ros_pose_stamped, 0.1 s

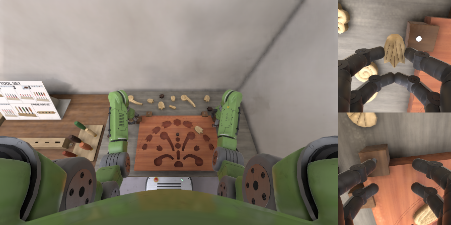R 474 -312 70, 0 1 -100, -100 10 1, 46, tips 19 -31 146, 18 31 147, -18 31 147, -18 -31 147. L 470 252 77, 1 1 -100, 5 -100 -1, 22, tips 18 18 146, 18 -19 146, -18 -6 141, -18 6 142. Base. Head 0 60. Camera 100 -1 841, 49 0 -87, 0 -100 0
right_pose: {position: {x: 0.4739, y: -0.3122, z: 0.0698}, orientation: {x: -0.671, y: 0.741, z: 0.005, w: 0.001}}
right_gripper: {position: 0.0457}
right_thumb: {thumb_x: 0.0186, thumb_y: -0.0310, thumb_z: 0.1464}
right_index: {index_x: 0.0184, index_y: 0.0307, index_z: 0.1468}
right_middle: {middle_x: -0.0184, middle_y: 0.0312, middle_z: 0.1469}
right_ring: {ring_x: -0.0184, ring_y: -0.0314, ring_z: 0.1469}
left_pose: {position: {x: 0.4702, y: 0.2517, z: 0.0768}, orientation: {x: -1.000, y: -0.023, z: -0.003, w: 0.007}}
left_gripper: {position: 0.0219}
left_thumb: {thumb_x: 0.0184, thumb_y: 0.0184, thumb_z: 0.1460}
left_index: {index_x: 0.0184, index_y: -0.0195, index_z: 0.1457}
left_middle: {middle_x: -0.0184, middle_y: -0.0056, middle_z: 0.1414}
left_ring: {ring_x: -0.0184, ring_y: 0.0058, ring_z: 0.1417}
base: {forward: 0.0000, left: 0.0000, turn_left: 0.000}
head: {pan: -0.001, tilt: 1.052}

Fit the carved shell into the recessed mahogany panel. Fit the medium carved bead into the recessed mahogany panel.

right_pose: {position: {x: 0.4959, y: -0.3602, z: 0.0696}, orientation: {x: -0.768, y: 0.641, z: -0.001, w: 0.000}}
right_thumb: {thumb_x: 0.0186, thumb_y: -0.0311, thumb_z: 0.1464}
right_index: {index_x: 0.0184, index_y: 0.0306, index_z: 0.1469}
right_middle: {middle_x: -0.0184, middle_y: 0.0311, middle_z: 0.1470}
right_ring: {ring_x: -0.0184, ring_y: -0.0312, ring_z: 0.1470}
left_pose: {position: {x: 0.4162, y: 0.2137, z: 0.0760}, orientation: {x: -0.999, y: 0.030, z: 0.021, w: 0.005}}
left_gripper: {position: 0.0069}
left_thumb: {thumb_x: 0.0184, thumb_y: 0.0022, thumb_z: 0.1391}
left_index: {index_x: 0.0184, index_y: 0.0040, index_z: 0.1363}
left_middle: {middle_x: -0.0184, middle_y: 0.0031, middle_z: 0.1367}
left_ring: {ring_x: -0.0184, ring_y: -0.0032, ring_z: 0.1377}
base: {forward: 0.0001, left: 0.0000, turn_left: 0.000}
